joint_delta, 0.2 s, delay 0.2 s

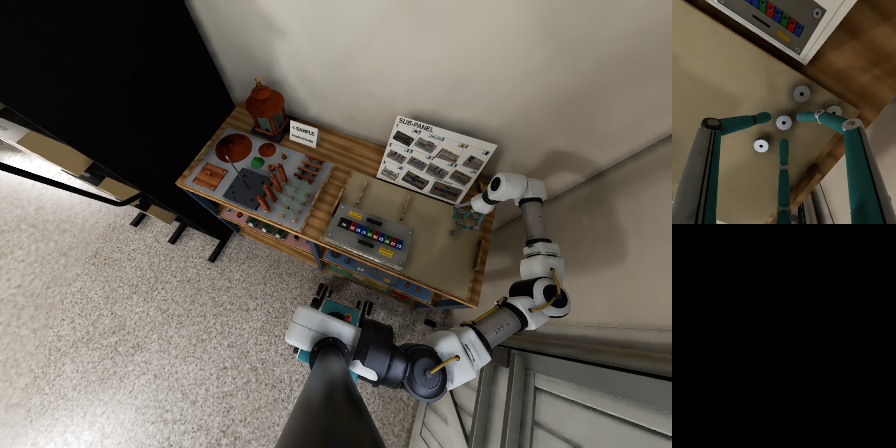R joints 90 49 -87 61 -93 88 -76, 661 -375 51, 0 0 -100, -4 -100 0, 46, tips 0 -29 200, 25 14 199, -26 15 200. Torso joints 308. Base. Camera 91 11 988, 35 14 -93, 36 -93 -1

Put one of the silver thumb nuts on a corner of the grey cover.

R483499500493502484499499t500500500i500500500m500500500 B500500500
